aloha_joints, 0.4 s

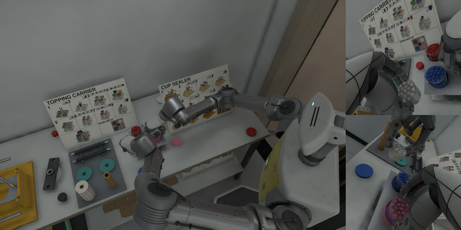R joints 45 36 -42 109 44 -77 27, 666 -95 111, 0 0 -100, 81 58 0, 48, tips 12 12 134, 26 75 136, 7 76 135, -12 46 60. L joints 104 40 -120 101 52 -38 95, 719 40 153, 0 0 -100, -97 25 0, 44, tips 13 -19 134, 26 -79 135, 7 -80 135, -11 -47 60. Torso joints 653. Base. Camera 336 480 1203, 22 -55 -81, -93 -36 -1
[1.823, 0.698, -2.088, 1.769, 0.913, -0.656, 1.663, 0.42, 0.013, -0.019, 0.134, 0.026, -0.079, 0.135, 0.007, -0.080, 0.135, -0.011, -0.047, 0.060, 0.790, 0.626, -0.739, 1.900, 0.764, -1.337, 0.471, 0.46, 0.012, 0.012, 0.134, 0.026, 0.075, 0.136, 0.007, 0.076, 0.135, -0.012, 0.046, 0.060, 0.653, 0.000, 0.000, 0.000]

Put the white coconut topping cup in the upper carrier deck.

[1.824, 0.698, -2.088, 1.770, 0.913, -0.657, 1.664, 0.28, 0.014, -0.031, 0.132, 0.025, -0.073, 0.134, 0.007, -0.074, 0.133, -0.011, -0.046, 0.060, 0.801, 0.631, -0.731, 1.914, 0.776, -1.356, 0.478, 0.65, 0.011, 0.005, 0.134, 0.026, 0.090, 0.136, 0.007, 0.090, 0.135, -0.012, 0.044, 0.065, 0.653, 0.000, 0.000, 0.000]
